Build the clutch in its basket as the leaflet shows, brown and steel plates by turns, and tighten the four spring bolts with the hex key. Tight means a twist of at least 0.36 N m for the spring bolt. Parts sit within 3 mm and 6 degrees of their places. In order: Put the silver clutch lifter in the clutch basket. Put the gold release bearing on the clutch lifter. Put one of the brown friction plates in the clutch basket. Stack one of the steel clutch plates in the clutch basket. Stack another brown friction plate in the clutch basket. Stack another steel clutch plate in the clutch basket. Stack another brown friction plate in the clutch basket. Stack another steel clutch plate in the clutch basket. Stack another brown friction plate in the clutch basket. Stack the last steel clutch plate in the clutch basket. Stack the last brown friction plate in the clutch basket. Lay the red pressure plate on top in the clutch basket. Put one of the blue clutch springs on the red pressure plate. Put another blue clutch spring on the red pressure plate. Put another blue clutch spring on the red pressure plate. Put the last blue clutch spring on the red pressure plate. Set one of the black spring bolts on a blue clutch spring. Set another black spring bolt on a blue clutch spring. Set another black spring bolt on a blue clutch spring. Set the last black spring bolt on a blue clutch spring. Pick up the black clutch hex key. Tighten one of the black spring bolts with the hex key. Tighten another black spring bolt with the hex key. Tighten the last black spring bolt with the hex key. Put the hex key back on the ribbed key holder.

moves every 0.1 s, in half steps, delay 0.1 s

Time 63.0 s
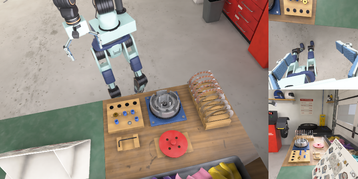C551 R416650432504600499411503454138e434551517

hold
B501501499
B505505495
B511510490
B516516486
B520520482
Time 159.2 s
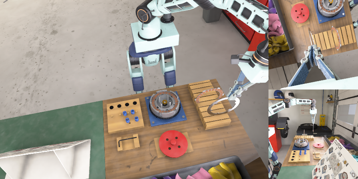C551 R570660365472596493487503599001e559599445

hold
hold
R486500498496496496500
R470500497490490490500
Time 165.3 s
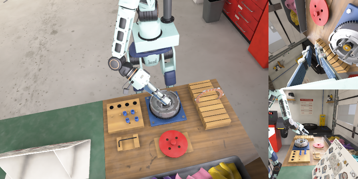C551 R509685375568555451468582547014e491570444

R583480472535528529500
R580482486533526527500
R576482498529524525500
R576484506529524525500e571490540
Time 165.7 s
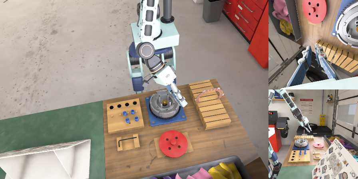C551 R526680371546578458465559572014e508560458

R578486520531524525500
R581490532531526523500
R583492546533526525500
R587494562535526527500
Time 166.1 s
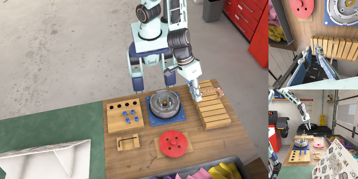C551 R542676378524593471471535589014e523559466

R586496572533526527500
R582504576531526527500
R561530561526520521500
R537558539516512510500e556538491
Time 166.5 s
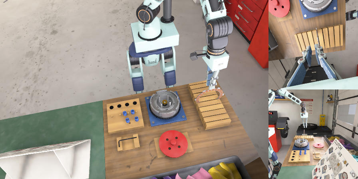C551 R561675394501600491484509598014e542565471

R516560518508506502500
R504546506
R500532500
R500520498
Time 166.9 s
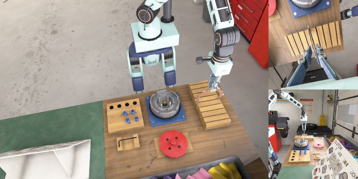C551 R564686397498600497488503599014e550571469

R502508500500500500500
R500502500
hold
hold
R500500500500500500486
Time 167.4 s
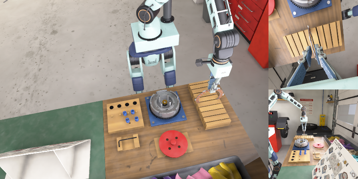C551 R564688397498600497488503599014e551572468

hold
hold
hold
hold
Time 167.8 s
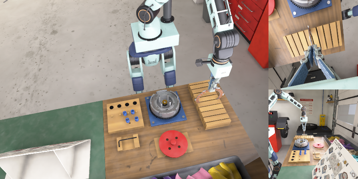C551 R564688397498600497488503599003e551572468

hold
R500496500
R500478500
R500452502
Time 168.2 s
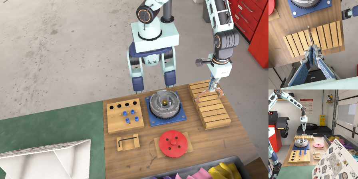C551 R564687397498600497488503599002e551572468

R500418502
R500398500
R494404494
R488424486
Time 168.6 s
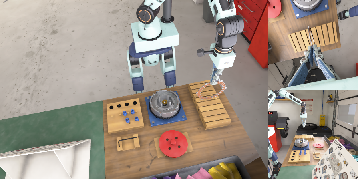C551 R564671397498600496488504599002e546566473

R486450482
R490472486
R496488494
R498496498
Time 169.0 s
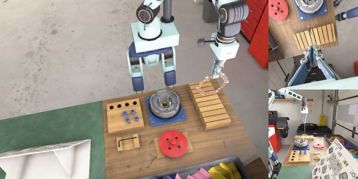C551 R562659394498600497488503599002e542564473

hold
hold
R488502490496496496500
R475504475490492492500
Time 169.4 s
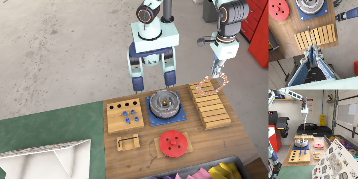C551 R561659394498600496487503599002e542564473

R455506459482486486500
R441508447474482481500
R429508442471478477500
R423510440469476473500
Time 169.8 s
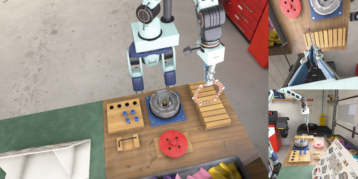C551 R551661384511598482477520595002e534560473

R421512450467476473500
R423514464467476473500
R425516478465476475500e436492484
R426518486467476475500
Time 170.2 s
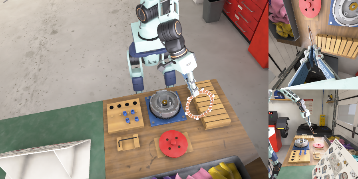C551 R534665373536586464468548582002e518556470

R428522498467476475500
R428524508467474475500
R429526520467474475500
R431526530467474475500
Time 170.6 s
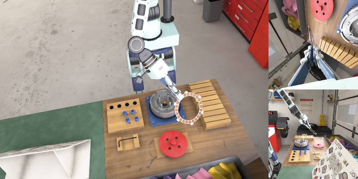C551 R519671372558566453466572560002e506557462

R433530542467476475500
R435532554467474475500
R436536566467474473500
R438538575467474473500
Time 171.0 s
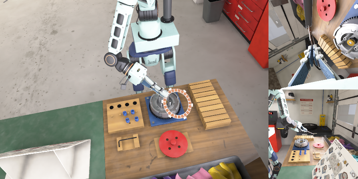C551 R505678381577541452473590533002e492568446

R440544581469476475500
R446552581472478479500
R465564555482484486500e409592474
R487574528492490494500
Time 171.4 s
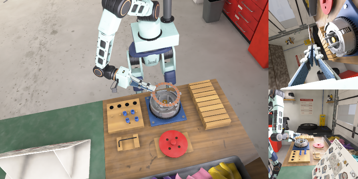C551 R493688396590516459486599509003e469588432

R498562508
R502546502500500502500
R500530500
R500520500
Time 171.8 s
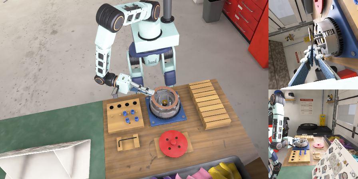C551 R493700398591513461488599506002e460602429

hold
hold
R500500500
hold
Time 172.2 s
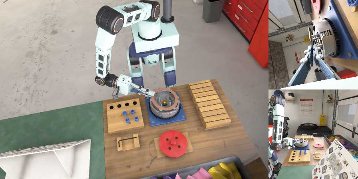C551 R493702398591514460487599506002e459603428

hold
R502506500
R502510500
R502512498
R502514500
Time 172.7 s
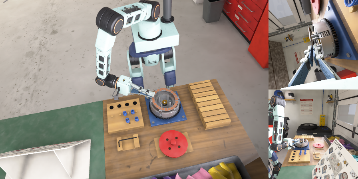C551 R493703398591514461488599506002e459605428

R502512500
R500510500
R500506500
R502504500
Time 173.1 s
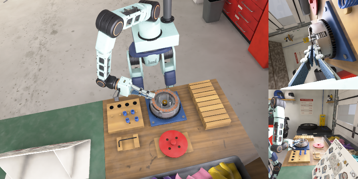C551 R493706398591514460488599506002e458607427

hold
R502502500
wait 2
R502502500500498500514
hold
R500502502
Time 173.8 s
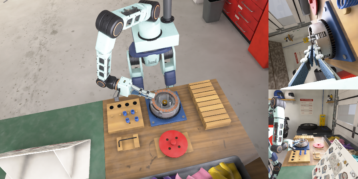C551 R493706398591514460488599506003e458607427

R494500504500500500497
R484498506
R474496509
R476484509
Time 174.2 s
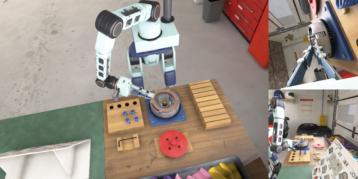C551 R491706398591514461488599506009e457608428

R482466510e504474510
R492450498502500506500e522450513
R504438480502498514500e544422517
R519450458501496528534e570410518
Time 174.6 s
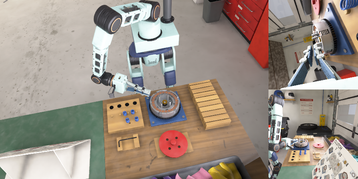C551 R487699400591515461486599506007e458601430

R534480433503494546500e598410516
R542498415503492556500e616418519
R544502411503490560500
R540502411505488562500
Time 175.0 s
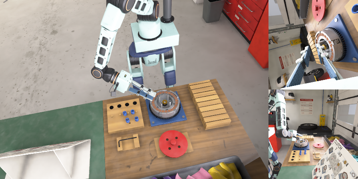C551 R493692386583543465456590507031e477583434

R538502413507486560500
R540502409509486560500
R540502409509484560500
R540502411511482558500e606530485
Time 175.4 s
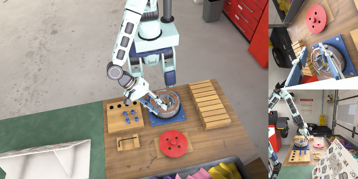C551 R500692367559578476421561504041e501575437

R540504411513482556500e609556471
R540506413513482554500
R536506423513482550500
R525524441511486540500
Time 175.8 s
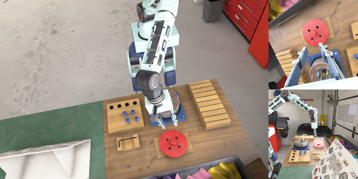C551 R509691347524597491403523495041e522586431

R515558462507492524500
R504574484504496512500
R500562496
R500542502
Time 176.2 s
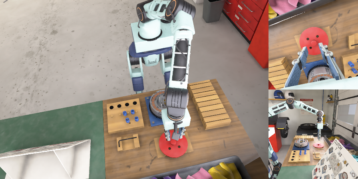C551 R513700337503600498401503488041e529603423

R498526502
R498516502
hold
hold
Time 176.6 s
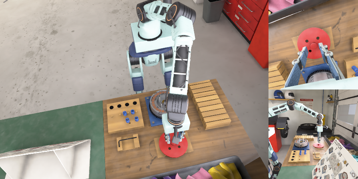C551 R513707337503600498401503488041e530606422

R500500500
hold
R500508500
R498522500500502500500
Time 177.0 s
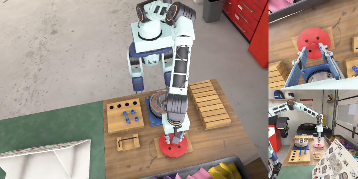C551 R513707338503600498401503488041e530606422

R498530502500504500500
R498532502
R498528502500502500500e504516496
R498520500e506514498
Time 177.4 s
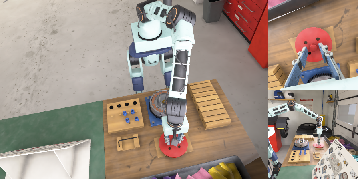C551 R512713338503600498401503490041e530608421

R500510500
hold
hold
R500500500500500500472
hold
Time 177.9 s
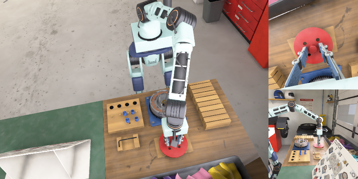C551 R512715338503600498401503490041e530610421

hold
hold
hold
hold
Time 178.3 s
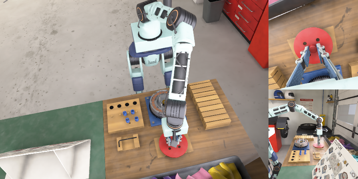C551 R512715338503600498401503490025e530610421

R500496500
R500478500
R500454502
R500428514
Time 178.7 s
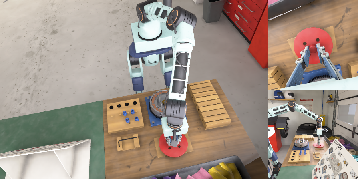C551 R512714338503600498401503490025e530609421

R497410526
R495418536
R495436540
R497460532e509464528
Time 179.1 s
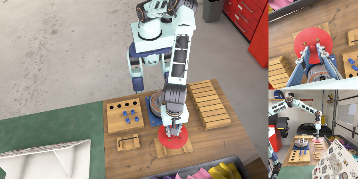C551 R512697343503600497401503490025e531596428

R498476520e508482516
Re504494506
R500496502
hold
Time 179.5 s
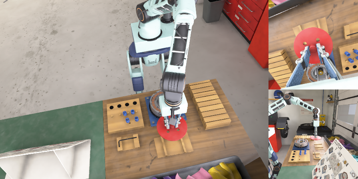C551 R511691348503600498401503490025e533591432

hold
R497496522500498500500
R495494546
R492490578
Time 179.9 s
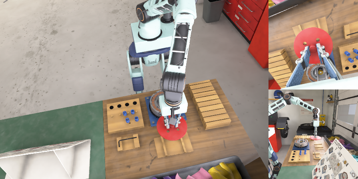C551 R511691350503600498401503490025e533589433

R490488602
R489486618500498500500e506428578
R491486620
R491490610504498500500
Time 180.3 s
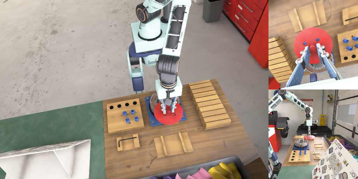C551 R509689370503600496401503489025e534575448

R492494590
R495510558
R497524528
R500526508
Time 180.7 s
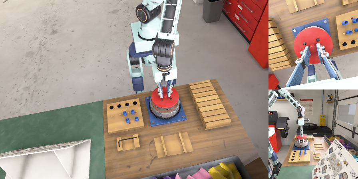C551 R508689389504600497401503488025e532565460

R500518500
hold
R500500500
hold
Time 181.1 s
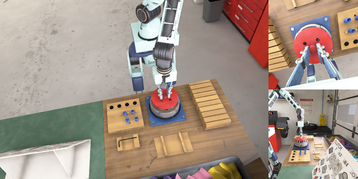C551 R508693390503600498401503488025e532566458

hold
R500502498
R500506498500502500500
R500510498
R500510500
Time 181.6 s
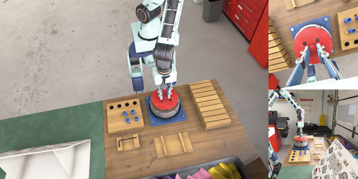C551 R508694390503600498401503489025e533567457

R500508500
R500506500
R500508500
hold
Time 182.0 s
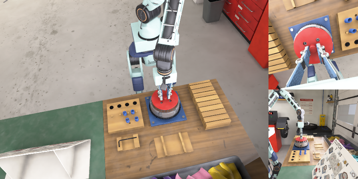C551 R508695390503600498401503489025e533567457

hold
R500504502
R498500502
hold
R498502502e506504500
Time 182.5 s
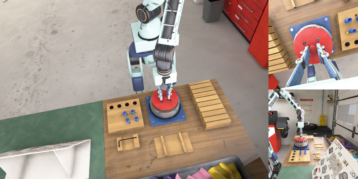C551 R507695390503600498401503489025e533567457

Re508504500
R500498498
hold
R502498498
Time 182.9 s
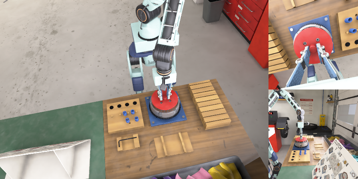C551 R507695390503600498401503489025e534568457

hold
R502498500
hold
R500500502
hold
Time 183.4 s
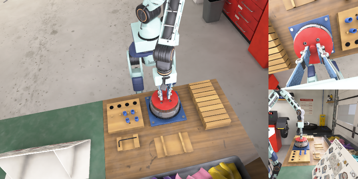C551 R508695390503600498401503489025e534568457

R500500500
R500502498
hold
hold
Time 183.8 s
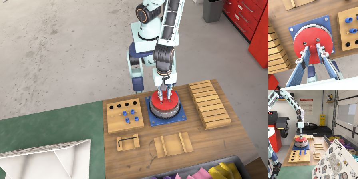C551 R508696390503600498401503489025e534568456

R498500500
hold
hold
R502506500
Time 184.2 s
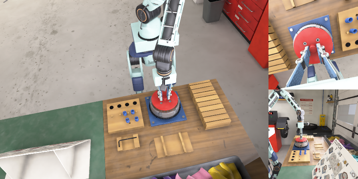C551 R507696390503600498401503489025e534568456

R500516500
R500520500
R500518500
R500512500
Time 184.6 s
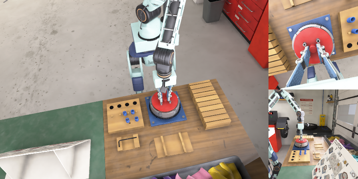C551 R507700390503600498401503489025e534569454

R500510500500500500514
R500504500500500500511
hold
hold
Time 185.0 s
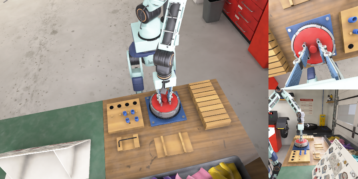C551 R507701390503600498401503489036e534570453

R502498500
R500480500
R494458498
R468444485500502500500
R439446471500504500497
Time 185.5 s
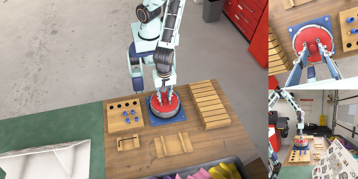C551 R507697390503600498401503489036e533568456

R409468456500506500500e469510465
R389492447500506500500e463526441
R383510445500506500500e456536429
R389520449500506500500e452542431
